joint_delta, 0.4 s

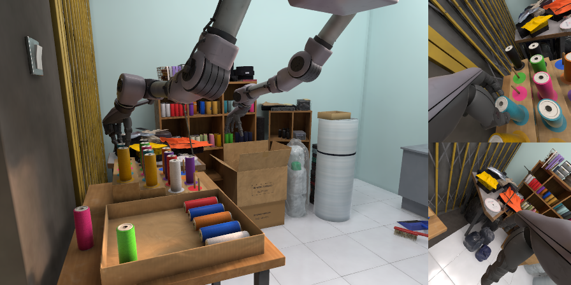R joints 27 -14 48 -22 -40 15, 624 -129 184, 0 0 -100, 100 0 0, 96, tips 15 -12 123, 26 105 124, 5 106 125, -16 106 122, -40 102 103. L joints 8 20 82 10 -54 16, 522 438 223, 0 -1 -100, -96 -27 0, 36, tips 15 -20 124, 23 -71 125, 5 -71 125, -12 -43 56, -28 -40 51. Torso joints 732. Base. Camera -468 692 420, 82 -53 -20, -55 -84 -2

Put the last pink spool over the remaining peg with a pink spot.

L438582624556435555528t500514500i501483500m500484500r500503509l501502507
